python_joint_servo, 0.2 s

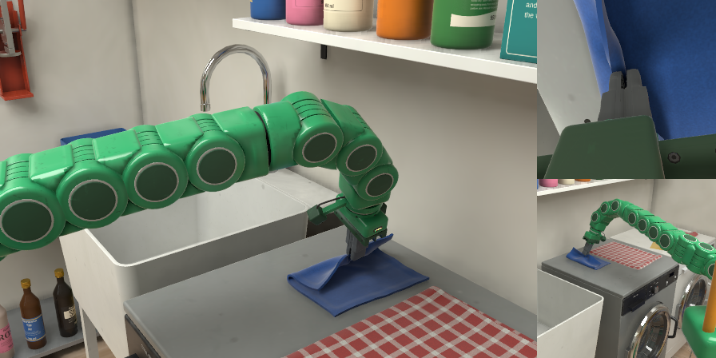R joints -58 26 14 1 14 30 -10, 694 607 355, -6 36 -93, 63 -71 -32, 3. Camera 712 -376 889, -17 91 -37, 98 18 -1
arm.servo_j([-1.006, 0.448, 0.247, 0.023, 0.247, 0.516, -0.169])
arm.gripper.move(0.003)

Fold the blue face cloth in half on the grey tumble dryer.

arm.servo_j([-0.932, 0.472, 0.257, 0.000, 0.414, 0.544, -0.220])
arm.gripper.move(0.000)
